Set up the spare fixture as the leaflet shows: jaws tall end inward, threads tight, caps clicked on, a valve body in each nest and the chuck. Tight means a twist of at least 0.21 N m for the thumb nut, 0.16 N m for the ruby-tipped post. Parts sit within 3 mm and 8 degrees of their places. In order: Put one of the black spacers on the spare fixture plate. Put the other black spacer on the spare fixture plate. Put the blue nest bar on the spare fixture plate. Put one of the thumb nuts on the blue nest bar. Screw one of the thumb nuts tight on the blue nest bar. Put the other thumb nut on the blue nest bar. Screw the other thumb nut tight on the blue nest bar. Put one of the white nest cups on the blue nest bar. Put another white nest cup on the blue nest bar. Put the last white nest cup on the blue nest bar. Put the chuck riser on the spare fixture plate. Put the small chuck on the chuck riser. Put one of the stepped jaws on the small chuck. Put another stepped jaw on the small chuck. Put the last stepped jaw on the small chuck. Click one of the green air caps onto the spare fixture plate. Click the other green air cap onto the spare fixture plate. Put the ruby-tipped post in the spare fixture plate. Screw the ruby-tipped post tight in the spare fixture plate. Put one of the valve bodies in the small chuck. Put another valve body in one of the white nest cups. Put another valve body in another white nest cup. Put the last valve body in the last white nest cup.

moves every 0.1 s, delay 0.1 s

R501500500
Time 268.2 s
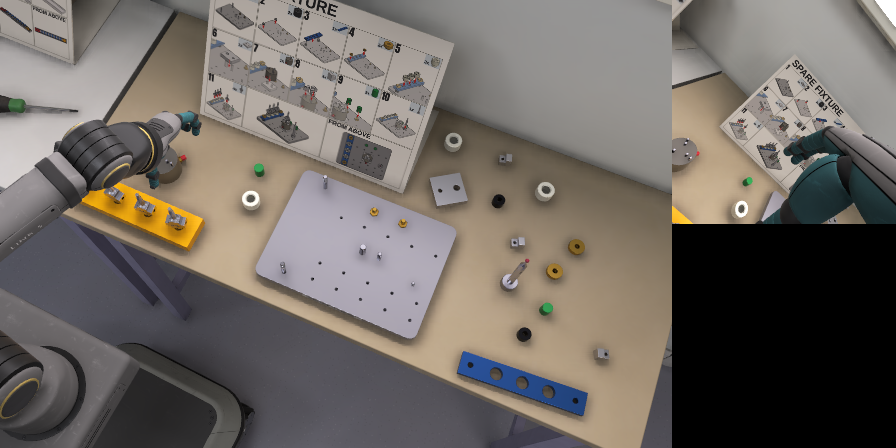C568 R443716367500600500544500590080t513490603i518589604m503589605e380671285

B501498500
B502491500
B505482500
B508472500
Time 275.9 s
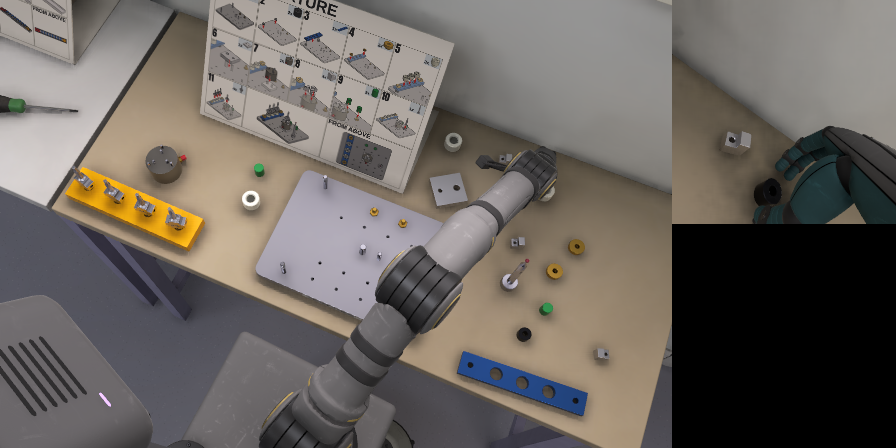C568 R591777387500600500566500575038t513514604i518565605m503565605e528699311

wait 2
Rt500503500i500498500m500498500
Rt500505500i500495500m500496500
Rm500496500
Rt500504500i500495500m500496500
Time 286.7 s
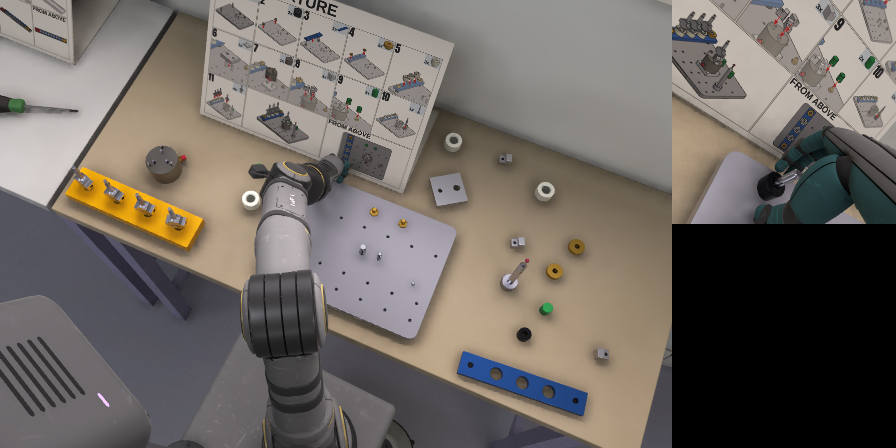C568 R499773382500600502566498575036t513515604i517563605m504564605e489677298

R501484500
R501478500
R501471499
R503465498499501500500
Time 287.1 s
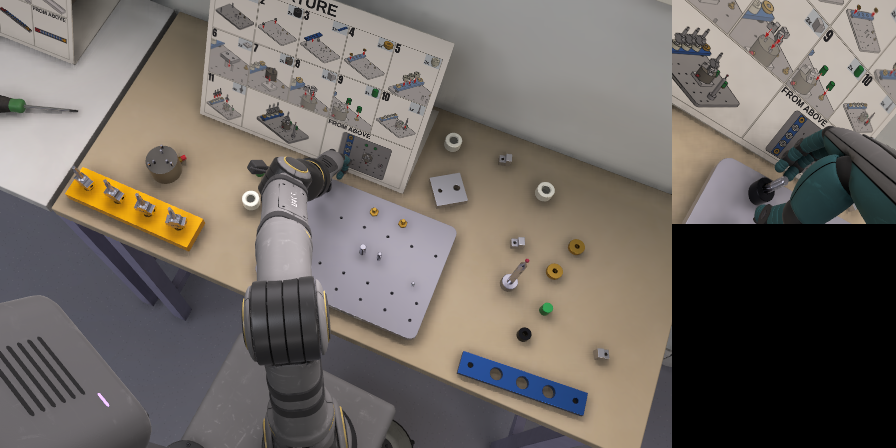C568 R499768382500600502566498575036t513515604i517563605m504564605e489676296

R508462491499503500500
R515463483499505500500
R525473472500508501500
R533484464500510501500
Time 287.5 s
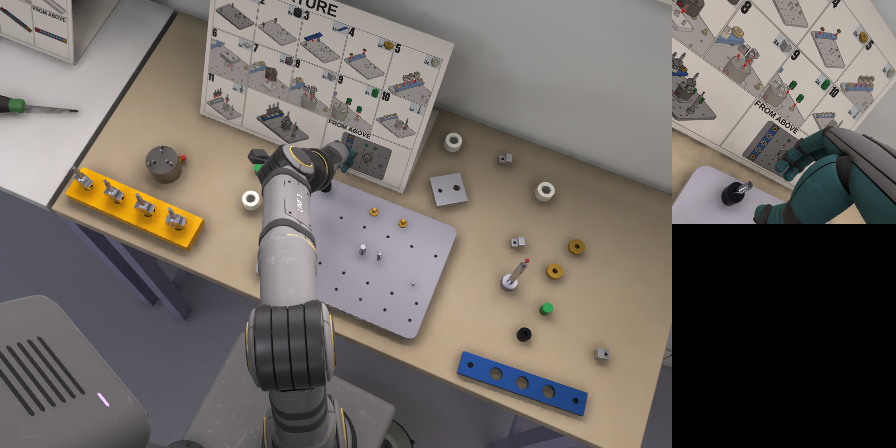C568 R501757379500600502568498573036t513515604i517563605m504564605e491674289

R538494459499511500500
R539498458499512500500
R539499458499512500500
R539499457499512500500
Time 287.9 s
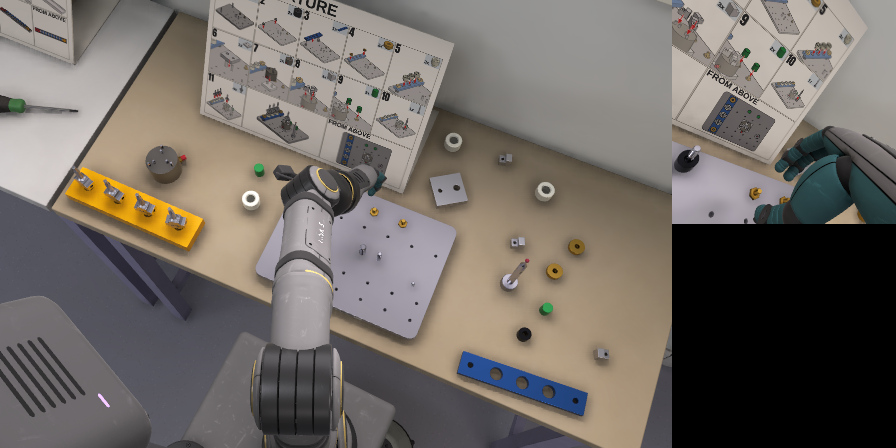C568 R513754366500600502577499564036t513515604i517563605m504564605e493671277

R539498457499512500500
R539498456499512500500
R539498456499512500500
R538499456499512500500
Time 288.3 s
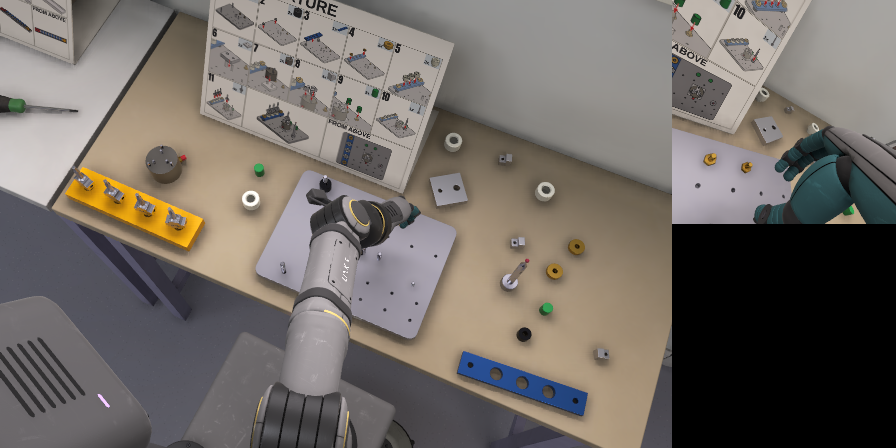C568 R527753350500600501585499552036t513515604i517563605m504564605e494671264

R539500456499513500500
R539501457500513500500
R541501458500512500500
R542501461499511500500
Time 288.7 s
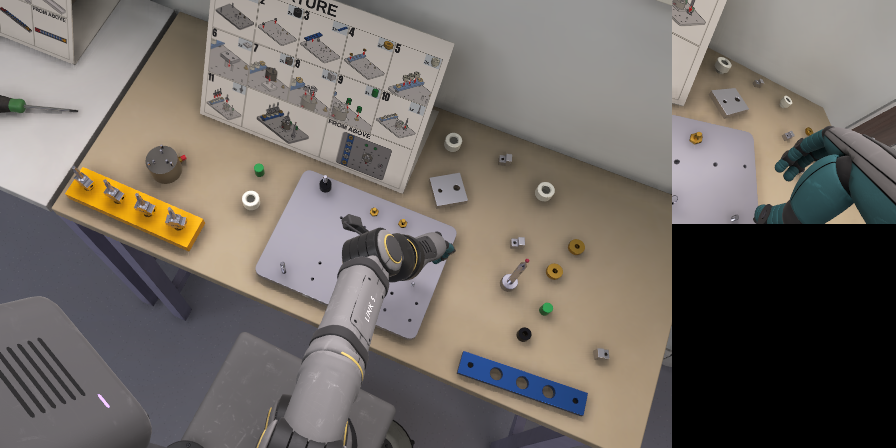C568 R538753337500600501591500541036t513515604i517563605m504564605e493672257

R545503465499509500500e500502492
R548505470499508500500
R552507475499506499500
R554507479499505499500
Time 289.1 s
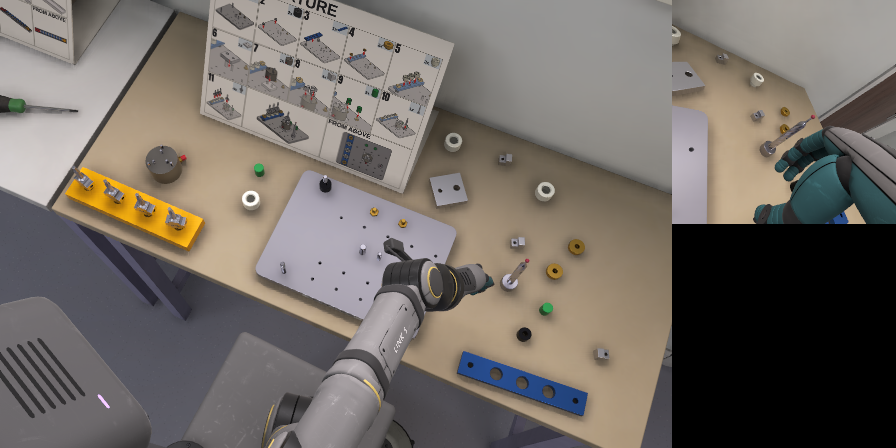C568 R554755325499600501595500531036t513515604i517563605m504564605e493673255

R555508481499504499500
R555509482500504500500
R553511483500504500500
R550513485
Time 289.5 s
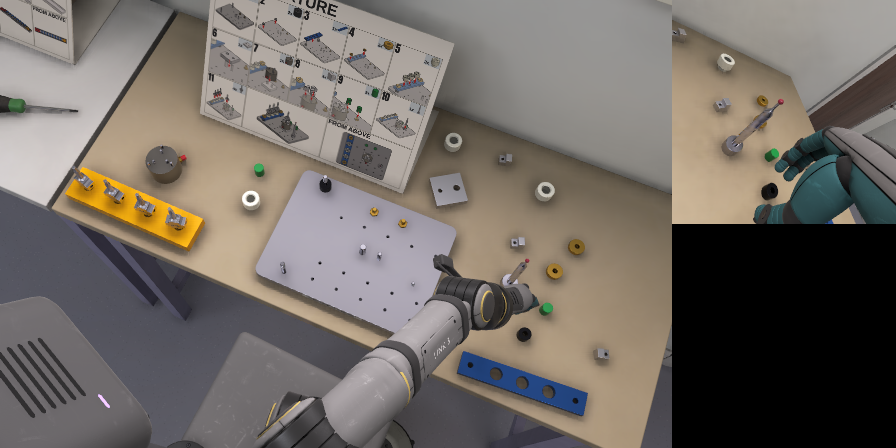C568 R570757320499600500596501527036t513515604i517563605m504564605e495672261

R540518489500503499500
R528524492
R516528495
R507528497
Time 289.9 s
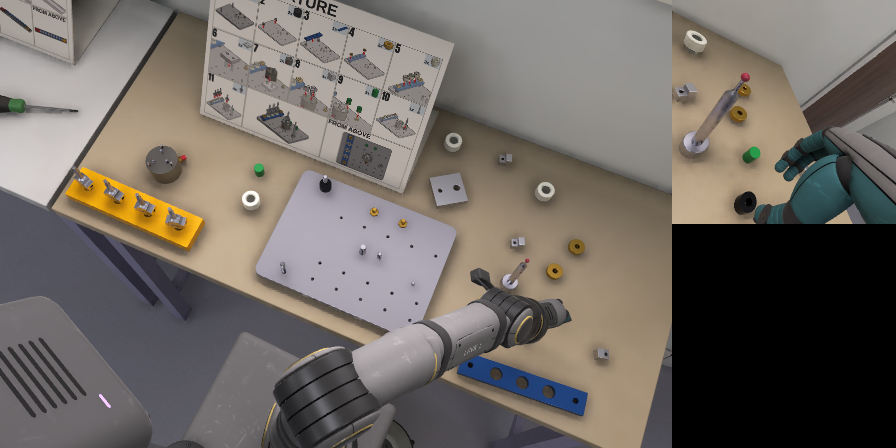C568 R582764316499600500597501524036t513515604i517563605m504564605e500672275

R503523500
R501518500
hold
hold
